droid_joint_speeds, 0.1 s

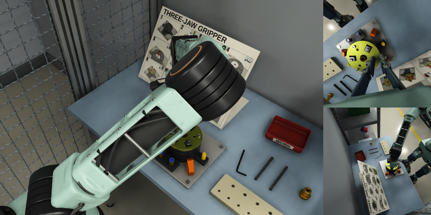R joints 38 46 63 109 -49 57 -116, 487 70 108, 0 0 -100, 28 96 0, 18. Torso joints 404. Base. Camera -28 -317 867, 50 45 -74, 67 -74 1

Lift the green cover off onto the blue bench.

[0.08, -0.11, 0.13, -0.03, 0.13, 0.12, -0.08, 0.87, 0.000, 0.000, 0.000, 0.00]
